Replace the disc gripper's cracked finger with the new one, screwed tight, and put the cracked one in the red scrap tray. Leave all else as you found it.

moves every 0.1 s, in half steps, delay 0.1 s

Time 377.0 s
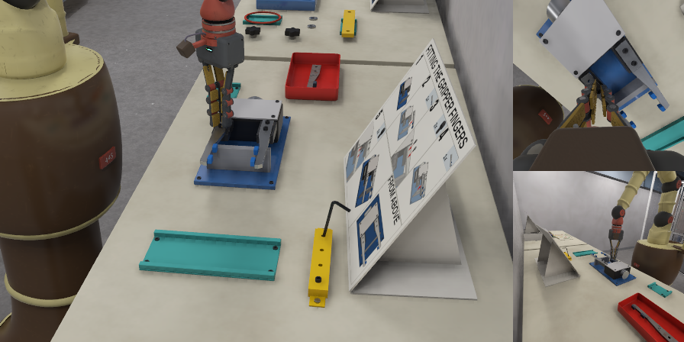C530 R480650563500600500563500422008e420496579

R498498496500574500500
R498498496500574500500
R497498497501574498500
R495498496501574498500
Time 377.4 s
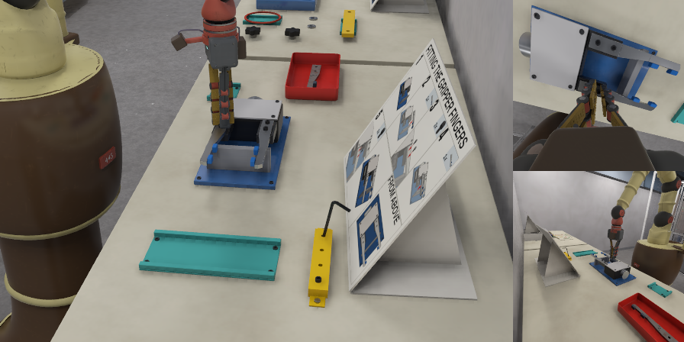C530 R480650563500600500512500401008e421496579

R497498497500574500500
R497498497502574501500
R494498498503574500500
R494496498501574498500
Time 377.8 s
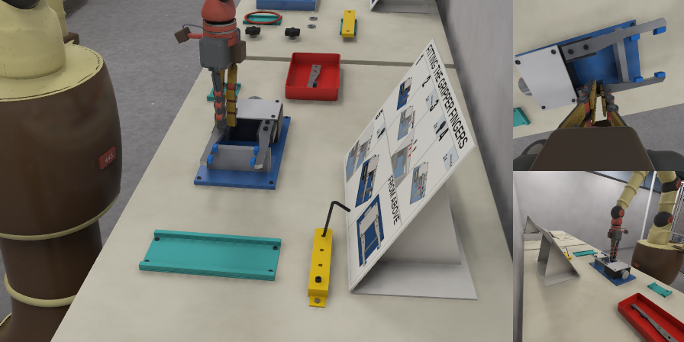C530 R480650562500600500458500409008e421496579

R494496498500574500500
R493496499500574500500
R493496499500574500500
R494496501500574500500
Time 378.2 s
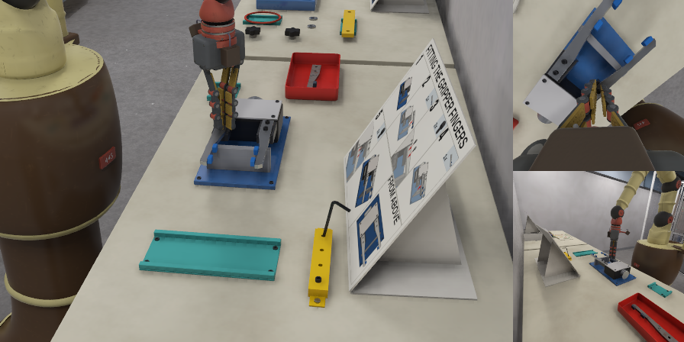C530 R479651561501600500417501445008e420496578

R494496501502574501500
R493496502503574500500
R493496502501574498500
R493496502500576500500
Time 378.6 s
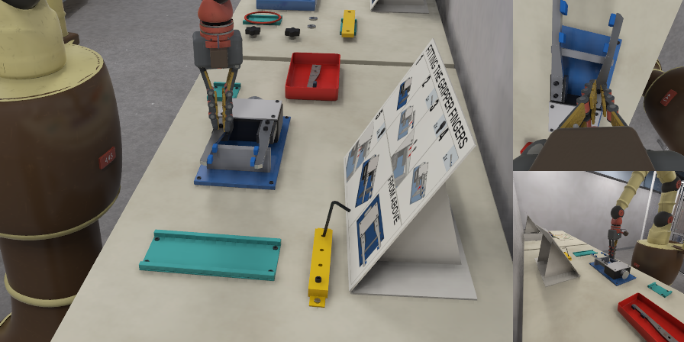C530 R478651561501600500400501497008e420496578

R493496502502574501500
R495496503502574501500
R493496505500574500500
R495496506501574498500
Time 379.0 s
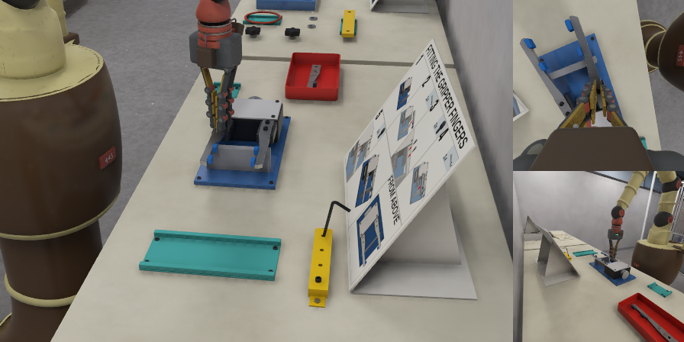C530 R478651561501600500414501551008e419496578

R495496506501574498500
R496496505502572501500
R496496505502564501500
R496496505501554498500
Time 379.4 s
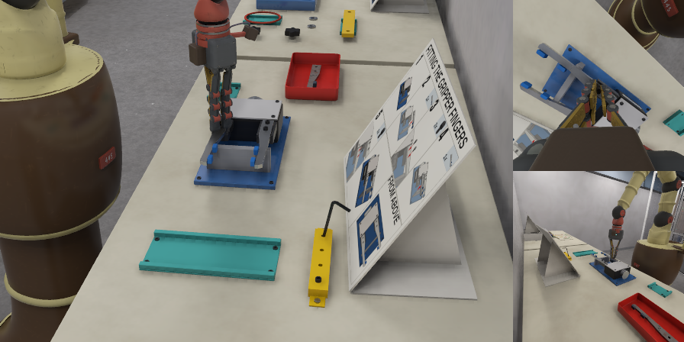C530 R477651562501600499453501588008e419496579

R497496503501542498500
R497496503500530500500
R499496502500516500500
hold
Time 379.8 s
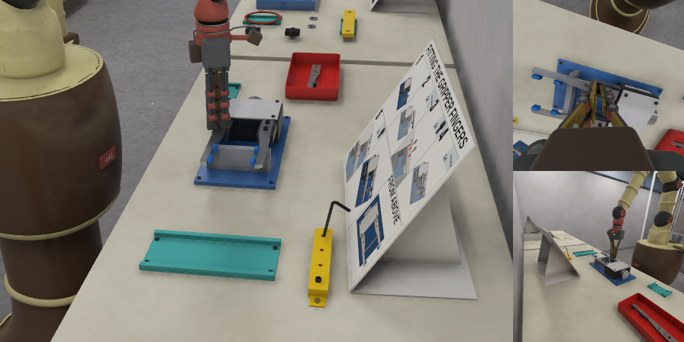C530 R477651562501600499485501599008e419495579

hold
R497496500501498498508
hold
hold
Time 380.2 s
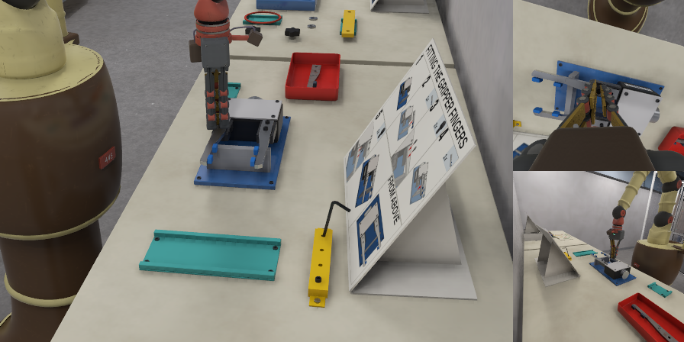C530 R477651562501600499487501599008e419495579

hold
R498496499
hold
hold
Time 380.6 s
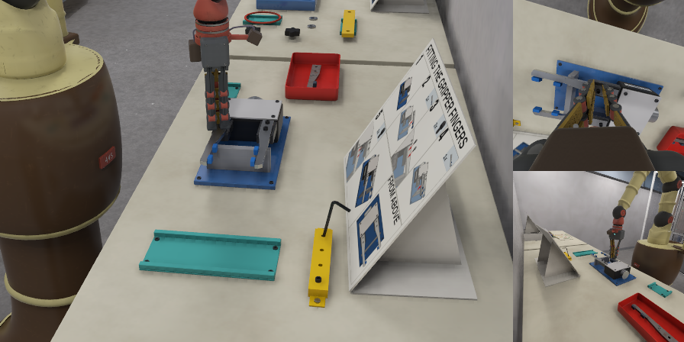C530 R477650562501600500487501599016e418495579

R497496500
R497492500
R497488500
R497486497
R498482499
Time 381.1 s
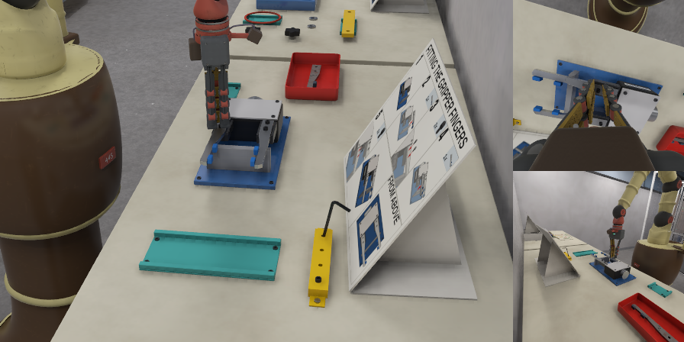C530 R477650562501600500487501599016e418495579

R498476499
R500470500
R497470500
R497480500
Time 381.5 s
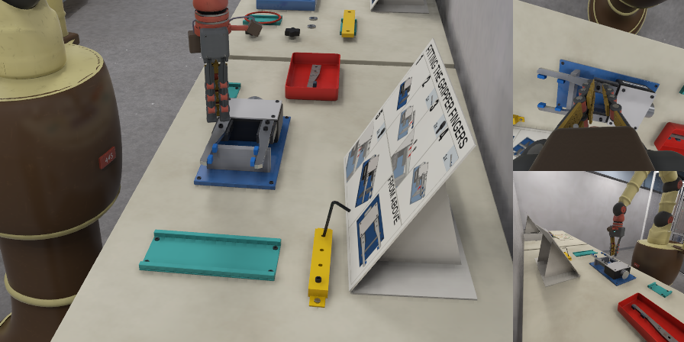C530 R477646562501600500487501599016e415493580

hold
R498496499
hold
R497496497
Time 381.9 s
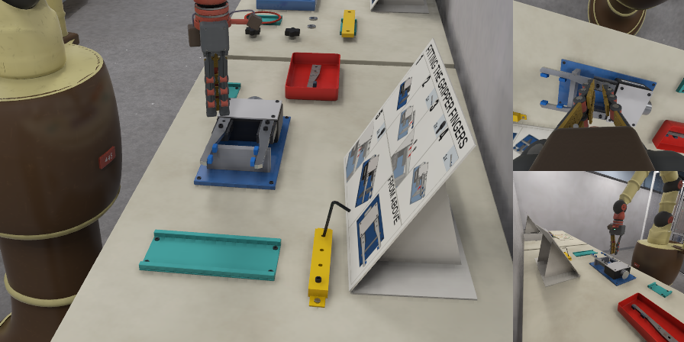C530 R477643563501600500487501599016e413492581

R498494493500496500500
R499490486502494501500
R502486476502490501500
R504484467500486500500
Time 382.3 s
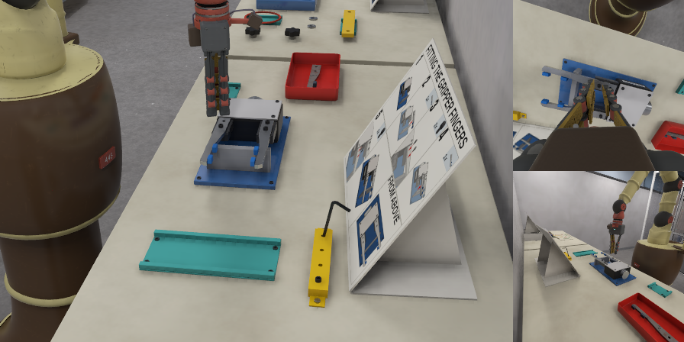C530 R477642561501600500484500599016e413492580

R505480463499482502500
R503480458499480502500
R505484453500476500500
R506490448500474500500
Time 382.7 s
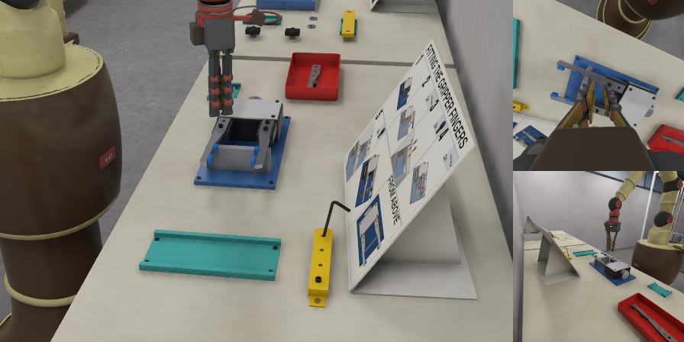C530 R479639555500600500474500597016e413491577

R510494441500470500500
R511496436499466502500
R510498434499464502500
R510496434498464499500
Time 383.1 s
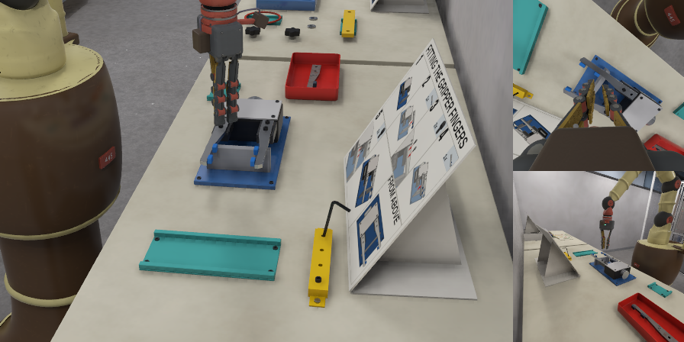C530 R481638541500600501451499587016e416493572

R512494432498462499500
R512494432498462499500
R510496434500464500500
R508498437500464500500
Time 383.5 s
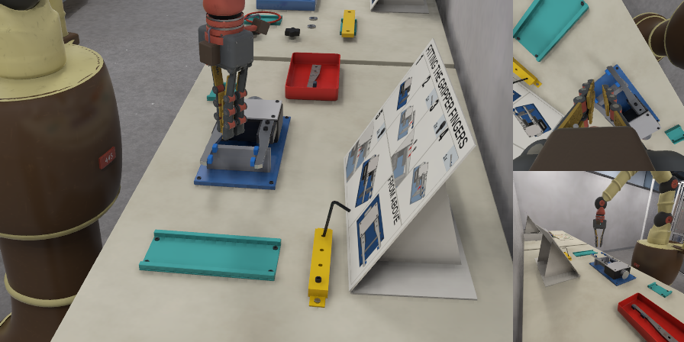C530 R484637527500600500429500570016e419496565

R508498439498462499500
R511498439498462499500
R513496440498464499500
R515496440498464499500
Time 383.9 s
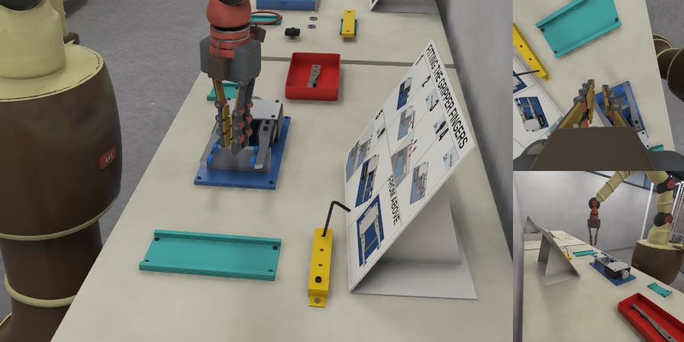C530 R487637513500600501412499548016e422499558

R517496441498462499500
R515498440499462502500
R518498443500464500500
R520498447498464499500
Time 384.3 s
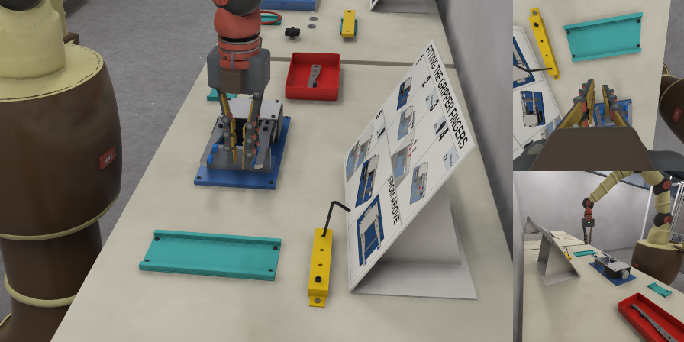C530 R491637500499600501402499522016e426503551

R522498448498464499500
R522498451498464499500
R522500448498462499500
R523502447498462499500
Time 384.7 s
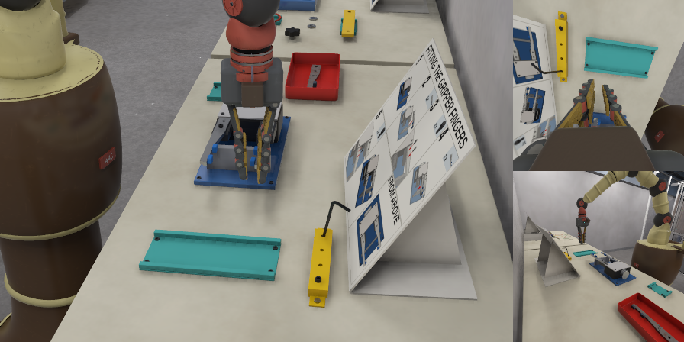C530 R496638488500600501400500494016e430509544

R524502445498464499500
R523504447500464500500
R523506447500464500500
R527510448498464499500
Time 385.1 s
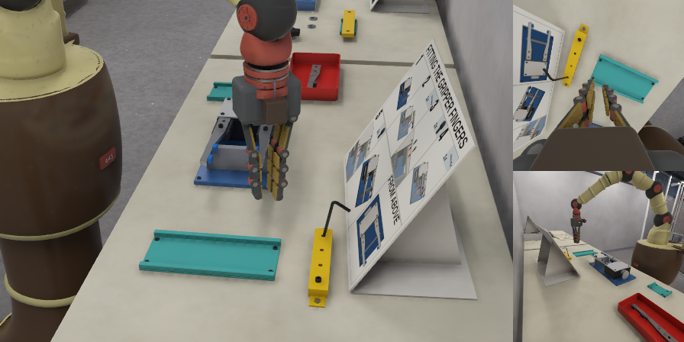C530 R501639476499600501406500467016e435516537

R531514450498462499500
R530516454498462499500
R530520457498464499500
R530520463498466499500
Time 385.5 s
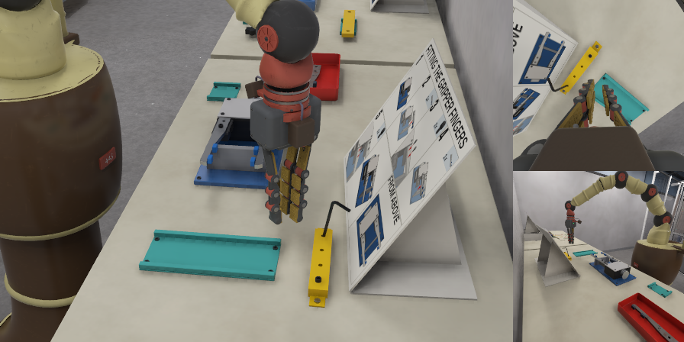C530 R507643465499600502419500442016e440526529

R531518471498468499500
R531516478498472499500
R528518484498476499500
R526524490498480499500
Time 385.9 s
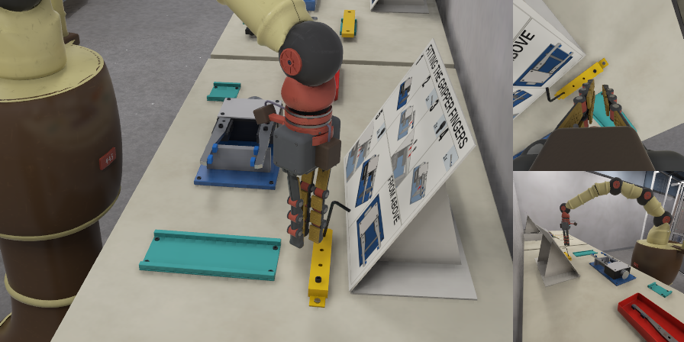C530 R515647457499600502435500424016e445536524

R522530492498484499500
R518534494498488499500
R511530496498492499500
R508522499498494499500
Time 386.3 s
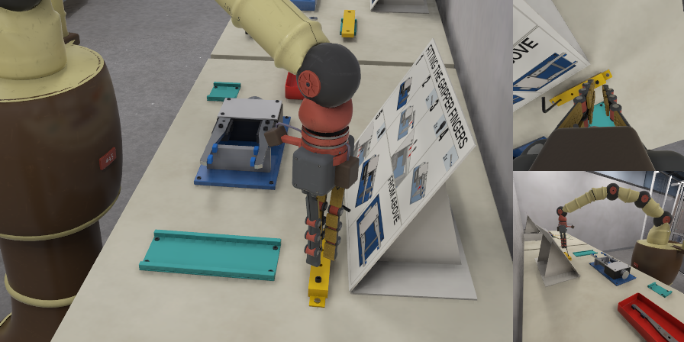C530 R519653455499600501444500417016e449545522

R504512501
R500508503
R497508503
R497508503
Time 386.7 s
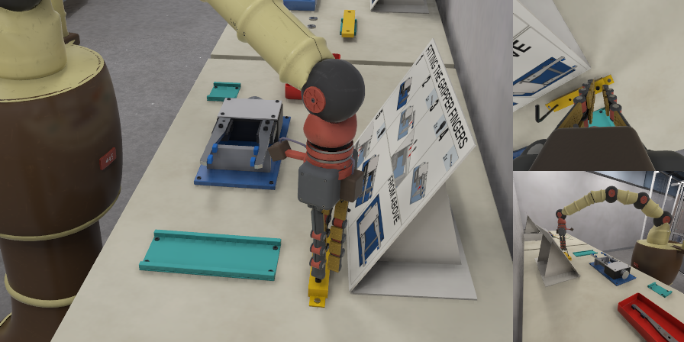C530 R521659454499600501447500415016e450549521

R500506503
R500502503
R500500503
R497500503
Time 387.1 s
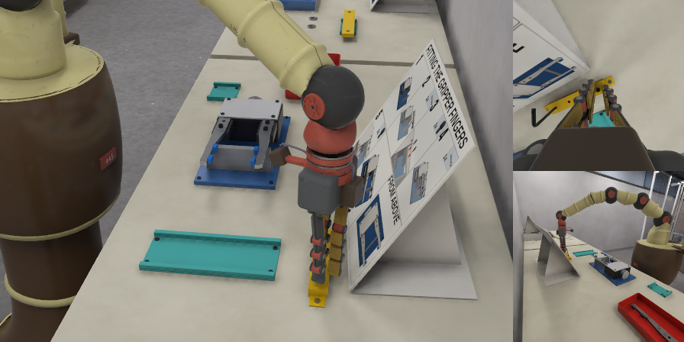C530 R521661454499600501447500415016e451550521

hold
hold
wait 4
R499496504
R499494507
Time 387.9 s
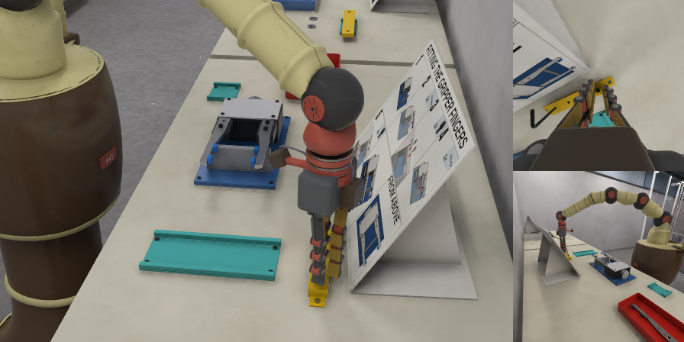C530 R521661454499600501447500415016e451550521

hold
hold
hold
hold
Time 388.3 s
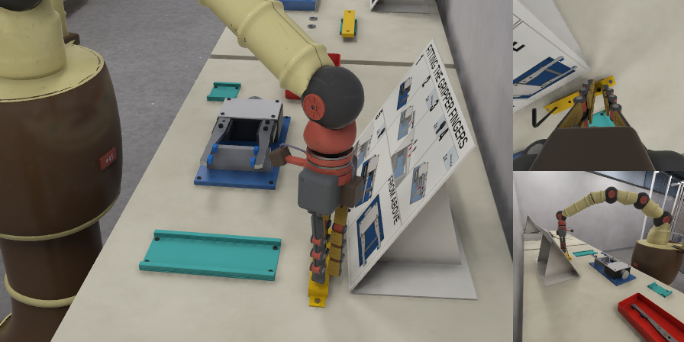C530 R521661455499600500447500415016e451550521

R499498504
hold
R498500506
R499500504
R499500504
